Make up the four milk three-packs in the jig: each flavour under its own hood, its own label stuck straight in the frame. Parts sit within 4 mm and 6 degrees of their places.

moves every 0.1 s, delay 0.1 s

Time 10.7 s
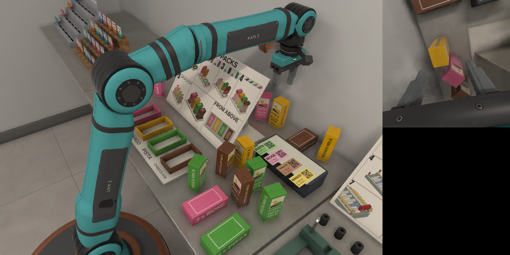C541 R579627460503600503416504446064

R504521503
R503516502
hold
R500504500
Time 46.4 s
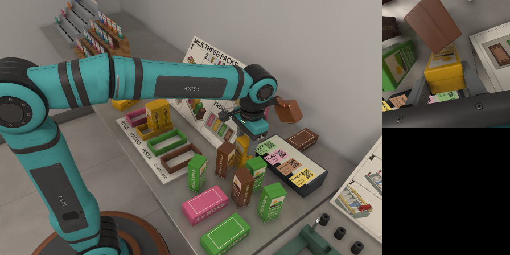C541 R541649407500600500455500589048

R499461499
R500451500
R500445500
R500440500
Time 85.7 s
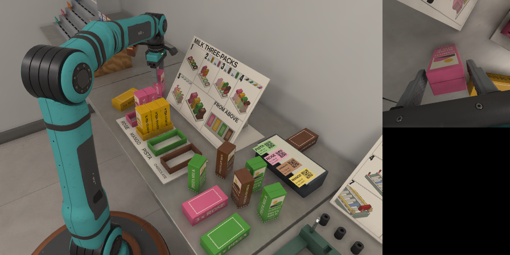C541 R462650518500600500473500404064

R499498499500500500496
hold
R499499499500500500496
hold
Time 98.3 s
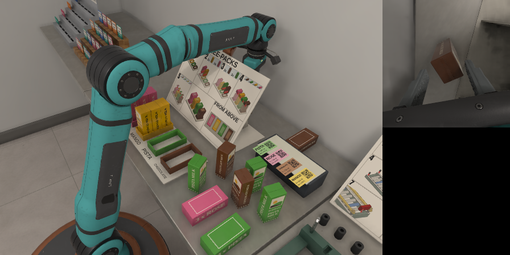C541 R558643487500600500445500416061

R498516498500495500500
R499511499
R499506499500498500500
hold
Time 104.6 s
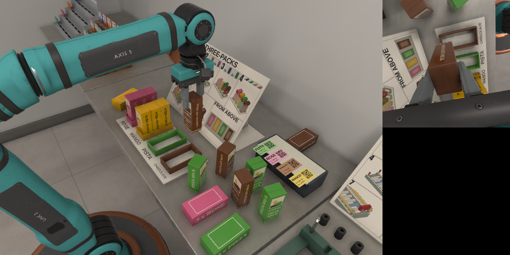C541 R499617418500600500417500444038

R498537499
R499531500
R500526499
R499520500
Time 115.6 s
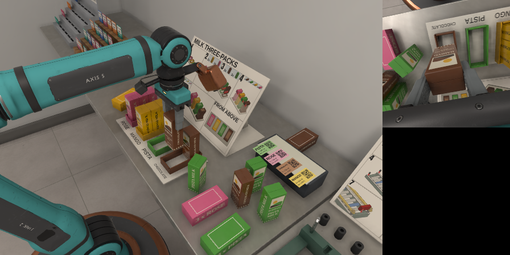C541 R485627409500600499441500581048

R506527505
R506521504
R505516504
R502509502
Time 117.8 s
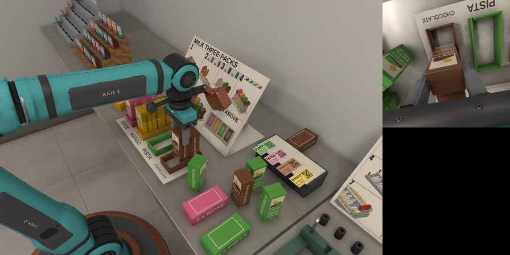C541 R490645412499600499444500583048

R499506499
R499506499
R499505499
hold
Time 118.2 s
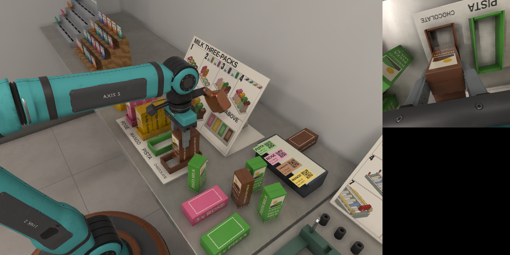C541 R490647412500600499444500583048

hold
hold
R500499500500500499515
hold
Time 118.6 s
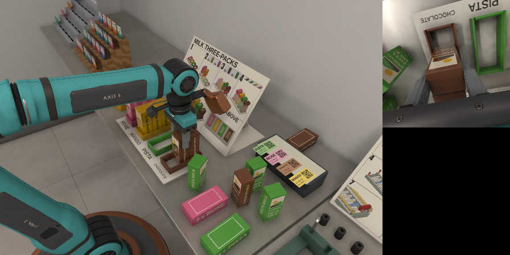C541 R490648412499600499444500583048

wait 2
R499499499
hold
R499498499
R499492500
R499484500
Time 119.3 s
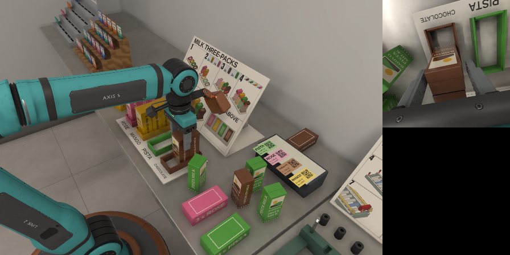C541 R490648412500600499444501583063

R499474499
R500468498
R508466492501501500500
R517469484500503500500
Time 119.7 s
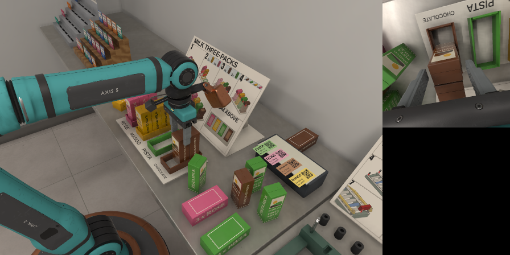C541 R490641412500600499444501583063

R529478474500504500500
R537489466500506500500
R543497461500506500500
R544499459500507500500
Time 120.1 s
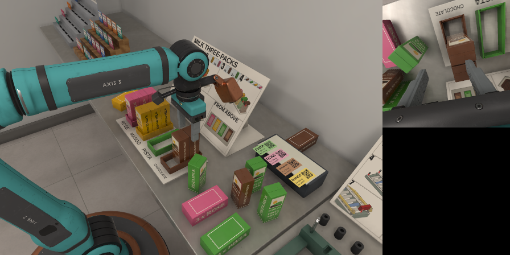C541 R498633405500600500447500585063

R544498458499507500500
R544498458499507500500
R545498459499506499500
R545500460500506499500
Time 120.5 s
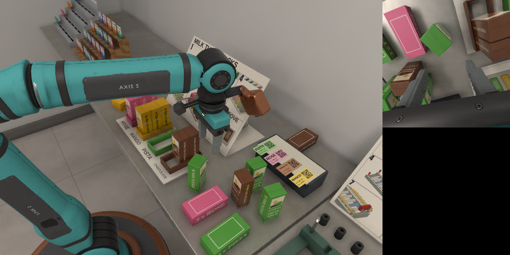C541 R513632392500600500454499589063

R543500461500506499500
R540502463499506500500
R532511470499505500500
R523522478
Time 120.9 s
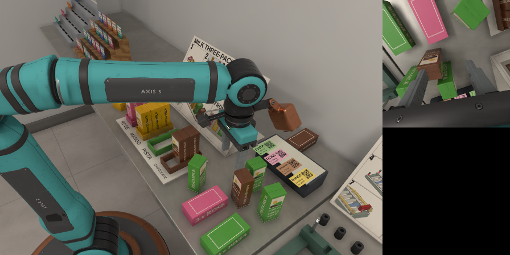C541 R527632379500600501461499592063

R512531488
R505533494
R501530499
R500525500
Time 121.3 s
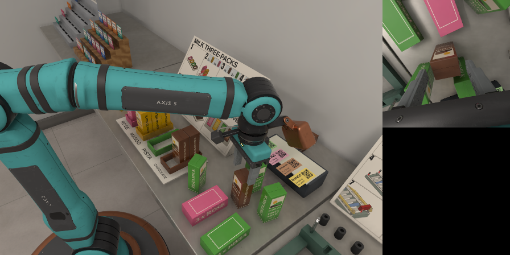C541 R534641373499600500463499593063

R499519501
R499514500
R499508500
hold
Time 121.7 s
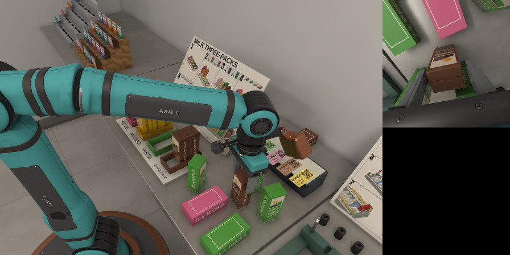C541 R534649373500600500463500593063

R499500500
hold
hold
R499499500
hold
R499499501
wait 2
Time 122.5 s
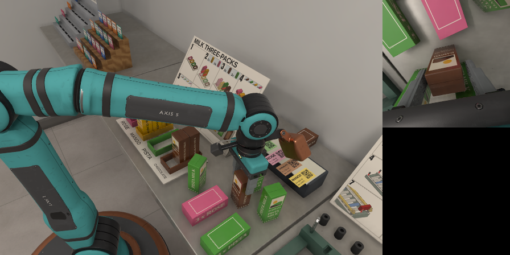C541 R534650373500600500463500593063

hold
R499499500500500499496
hold
hold
R499499500500500500496
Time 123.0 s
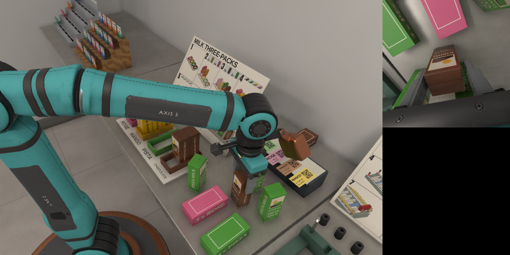C541 R534650373500600500463500593059

hold
R499499500500500500496
hold
R498499500500500500496
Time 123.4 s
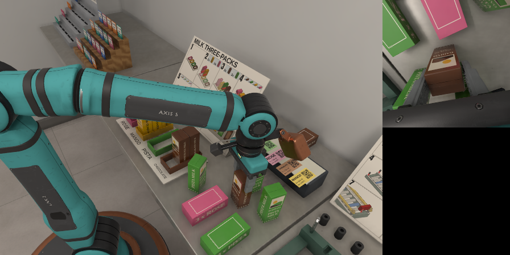C541 R534650373500600500463500593051

hold
R499499500500500500496
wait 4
R498491499
R497482498
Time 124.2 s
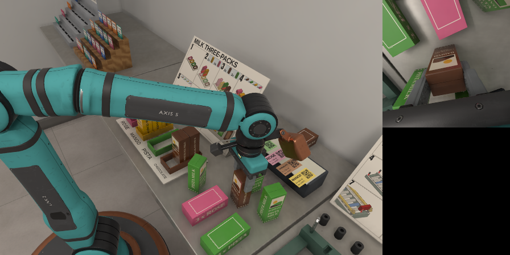C541 R534650373500600500463500593048

R496470497
R495464497
R488460495
R480461492500499500500
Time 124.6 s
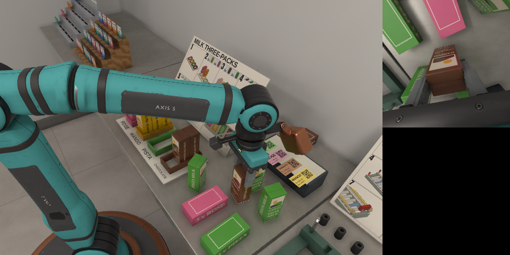C541 R533643373500600500463500593048

R465471486500497500500
R453483480500495500500
R444494477500494500500
R441498477500493500500
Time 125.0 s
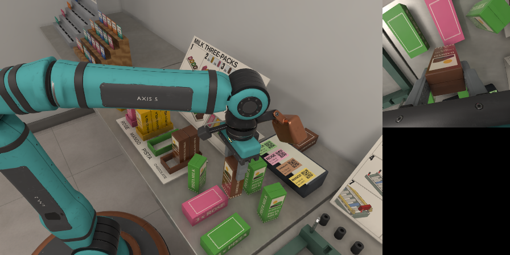C541 R524633369500600500461500592048

R440500484500493500500
R441501494499493501500
R445501511499494500500
R450502527499495500500
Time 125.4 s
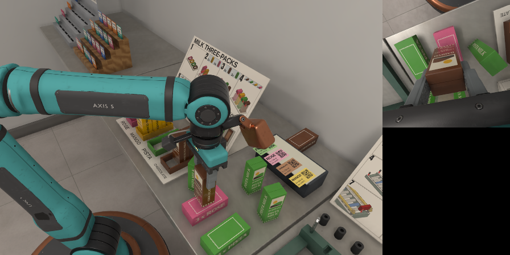C541 R504633363501600501454500589048

R456502540500495500500
R460502547501496501500
R464502549501496501500
R467502549501497501500
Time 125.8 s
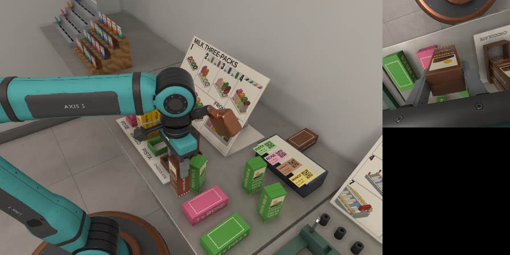C541 R488634374501600499448501586048

R474503547501497500500
R481503545
R490505541501498500500
R498506538
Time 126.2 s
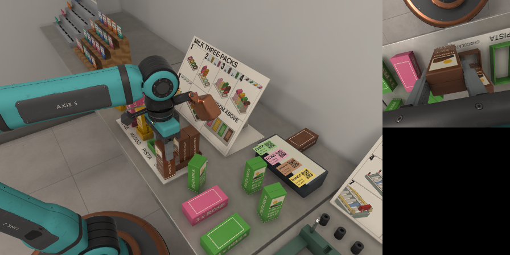C541 R479635390501600499445501584048

R503507532
R505507528
R505505522
R504503517
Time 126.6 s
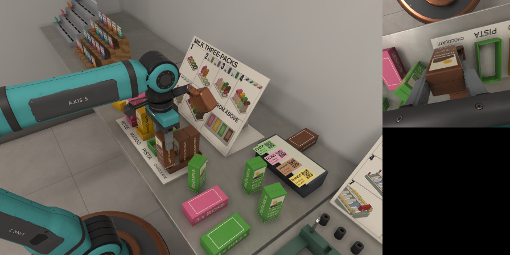C541 R478637401500600499444501583048

R503501510
R501500505
hold
hold
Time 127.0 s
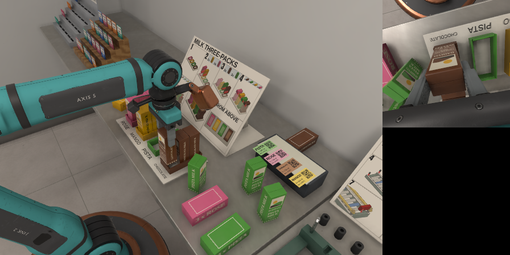C541 R480639405500600500444501583048

hold
hold
hold
R500499499
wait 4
R501500501
R503502501
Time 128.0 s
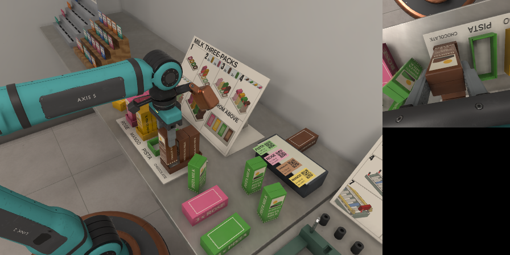C541 R480639405500600500444500583048

R504503502
R504504502
R503504502
R502505502
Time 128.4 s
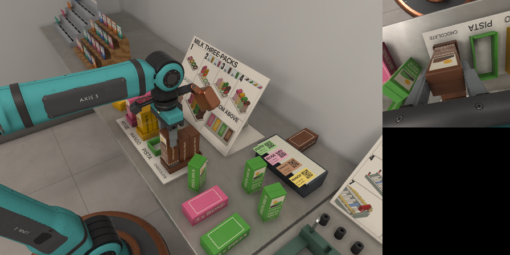C541 R481640406500600500444500583048

R501506501
R500506501
R500506500
R500506500
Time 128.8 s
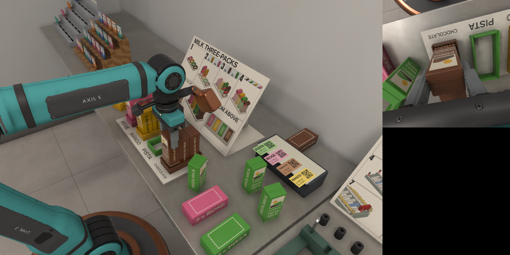C541 R482642407500600500444500583048

R500506500
R500506500
R500506500
R500506500
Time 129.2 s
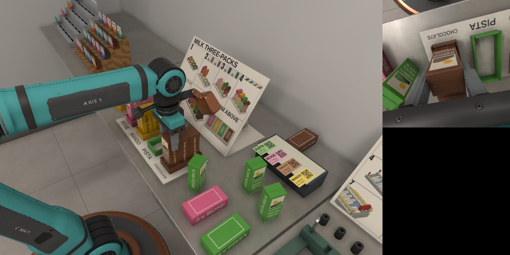C541 R482645407500600500444500583048

R500506500
R500505500
R500503500
hold
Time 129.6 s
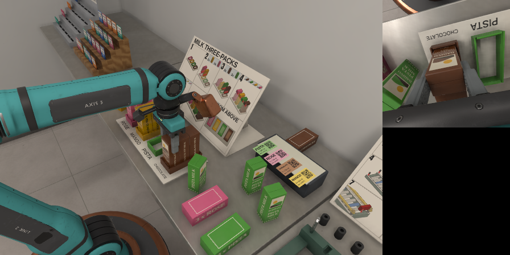C541 R482647407500600500444500583048

hold
hold
R499499500500500500514
R499499500500500500512
hold
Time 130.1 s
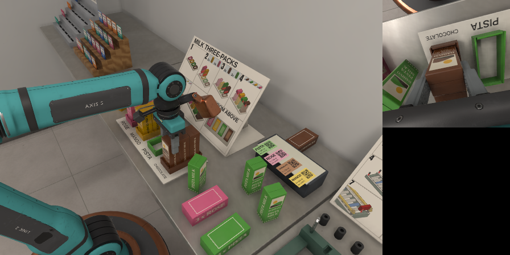C541 R482648407500600500444500583049

hold
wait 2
R500497500
R499490499
R499480499
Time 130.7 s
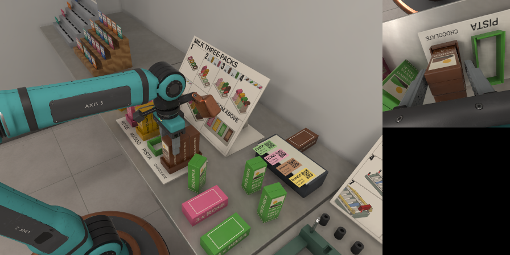C541 R482647407500600500444500583060

R500469499
R505464498
R518465494500501500500
R532473488500502500500
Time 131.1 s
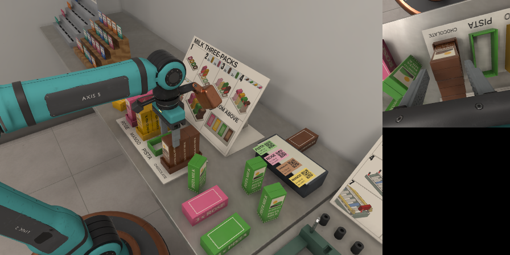C541 R482638406500600500444500583060

R547484483500503500500
R556494480500504500500
R560499479500504500500
R561500479500504500500
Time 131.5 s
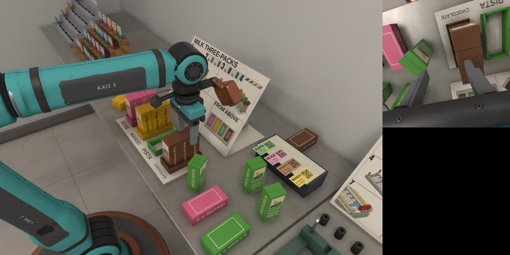C541 R498632401500600500447500585060

R562499479500504500500
R563499479499504500500
R563499478499504499500
R561499478499504499500
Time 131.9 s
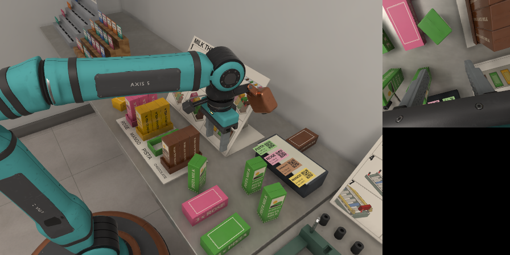C541 R519632395499600501452499588060

R559499478
R554502480500503500500
R545511484500503500500
R533520488
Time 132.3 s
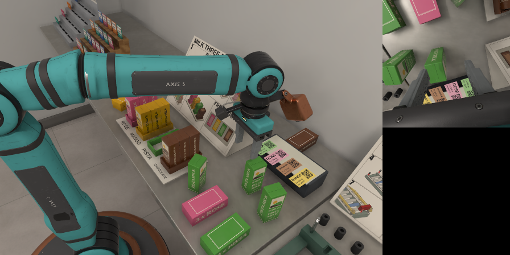C541 R538632388499600501455499589060

R518528492499501499500
R506531496
R499530498
R497526500
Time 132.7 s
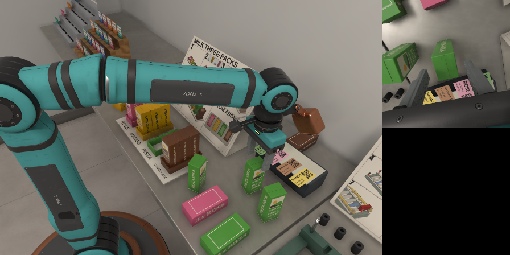C541 R545642385500600500456500590060

R498520500
R499514500
hold
R499503500
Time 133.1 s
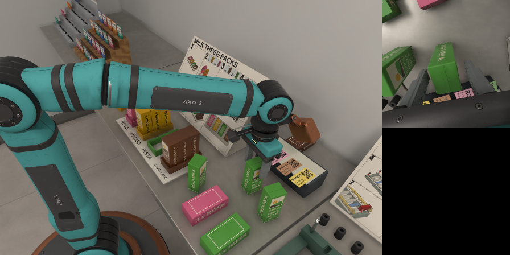C541 R545649385500600500456500590060

hold
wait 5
R498498500
hold
hold
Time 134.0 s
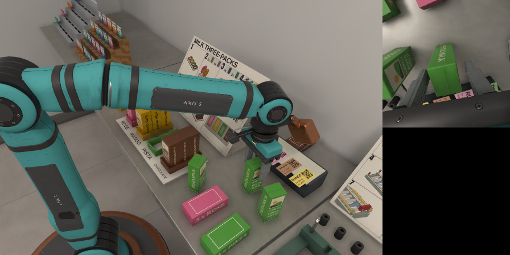C541 R545649385500600500456500590060

hold
R499499500500500500496
hold
R499499500500500500496
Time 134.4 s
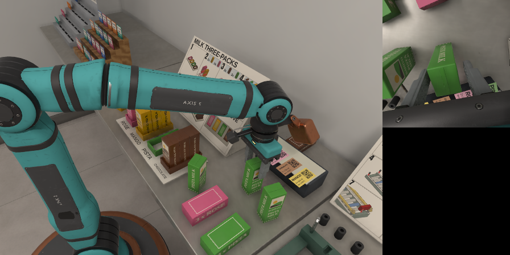C541 R544649385500600500456500590056

hold
R499499500500500500496
hold
R499499500500500500496
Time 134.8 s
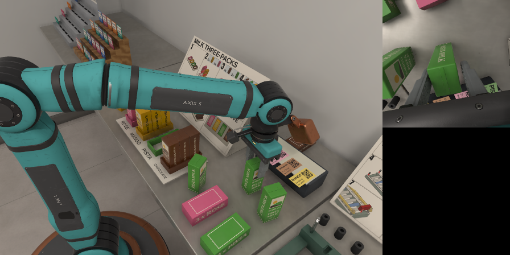C541 R544649385500600500456500590048

hold
R499499500500500500496
hold
R499499500500500500496
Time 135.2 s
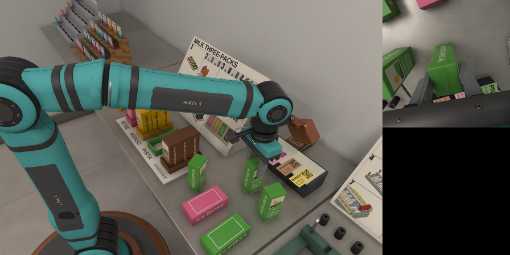C541 R544649385500600500456500590040

hold
R499498500500500499496
hold
hold
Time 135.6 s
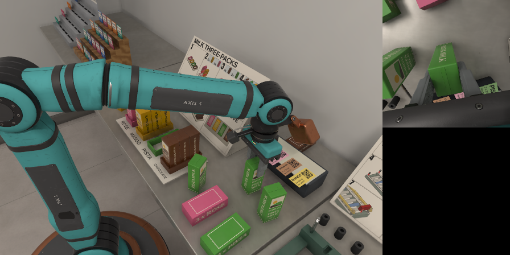C541 R545649385500600500456500590038

hold
R499490500
R499481500
R499470500
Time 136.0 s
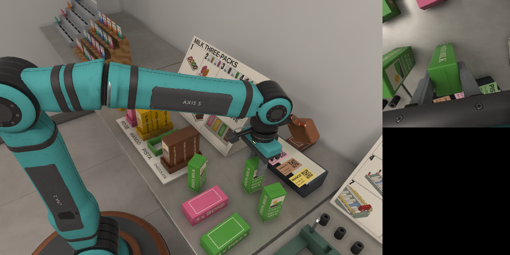C541 R545648385500600500456500590038

R500463500
R500454500
R499447500
R498440499
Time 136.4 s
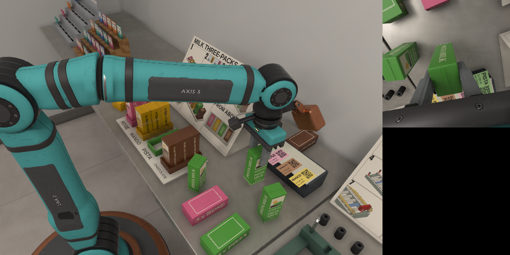C541 R545636385500600500456500590038

R496438500500499500500
R489443506500494500500
R481453513500487501500
R475469520500481500500
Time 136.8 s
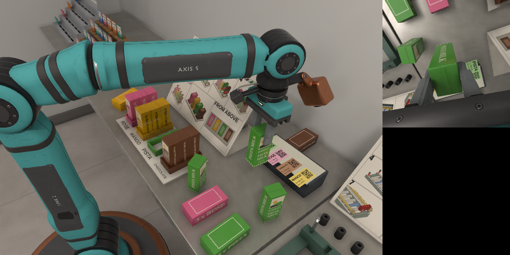C541 R543616386500600500453500588038

R472482523500478500500
R472492525501478500500
R472496526501477501500
R471497526501477501500
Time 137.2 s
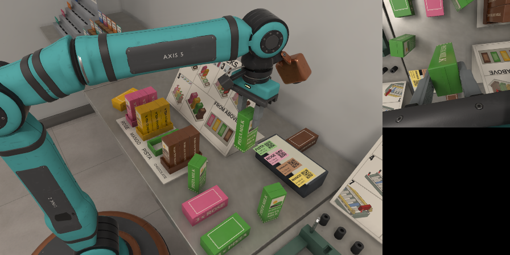C541 R534610393500600500433500574038

R471498525500477500500
R470498525500477500500
R470498524500477500500
R471498524501477500500
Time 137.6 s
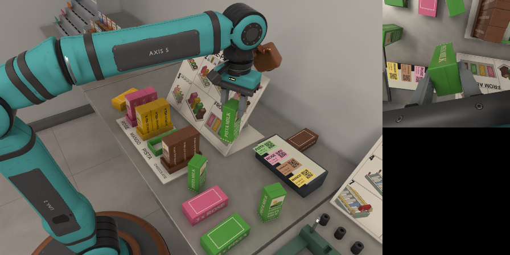C541 R525610402500600500415500553038

R471499524501477500500
R471498524501477500500
R471498524500477501500
R472498524500477501500
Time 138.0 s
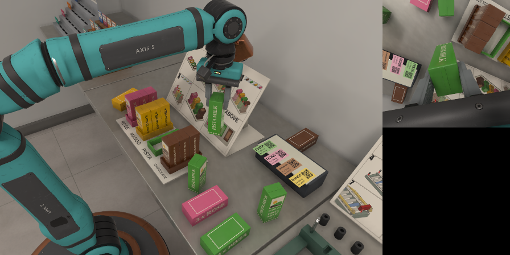C541 R515610410500600500404501528038

R471499525500477501500
R471498525501477500500
R471498525501477500500
R471498524501477500500
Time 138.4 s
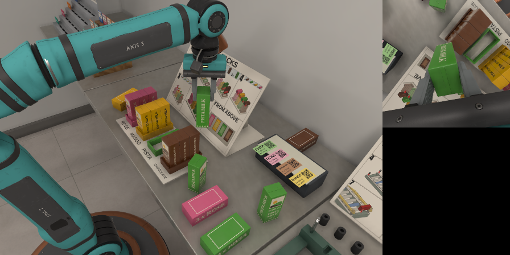C541 R506610419500600500400500501038

R471498524500477501500
R471499523500477501500
R472499524500477501500
R472500523501477501500
